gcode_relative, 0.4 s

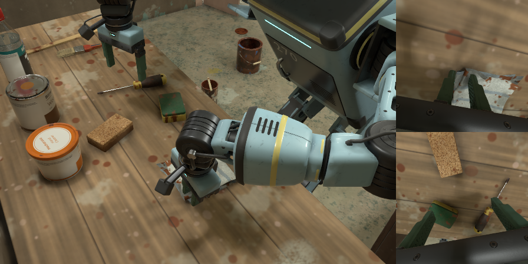R 559 -171 152, 0 -1 -100, 38 -93 1, 100. L 576 179 28, -1 -17 -99, 2 -99 17, 24. Camera 824 600 672, -39 -62 -68, -85 53 0

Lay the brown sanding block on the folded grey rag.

T1 G91 G1 X0.7 Y0.2 Z-0.3
T2 G91 G1 X-3.3 Y28.6 Z39.0 A2.0 B-0.2 C0.3 S41.9
